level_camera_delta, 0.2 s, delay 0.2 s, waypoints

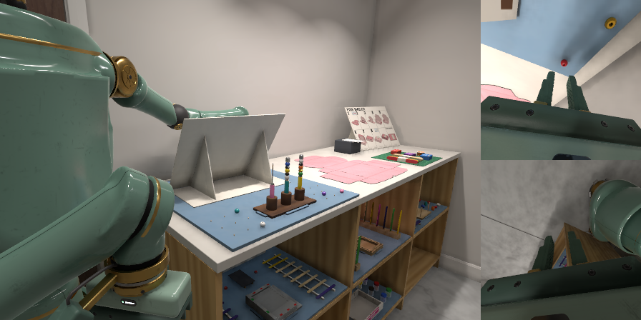R -118 328 287, 0 100 0, -98 0 20, 26. L 50 277 1283, 25 91 34, -80 0 59, 22. Base. Camera 1142, 0 23 97, 100 0 0

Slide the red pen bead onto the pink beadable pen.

R500500500501500501500 L502516506500500500500 B500500500
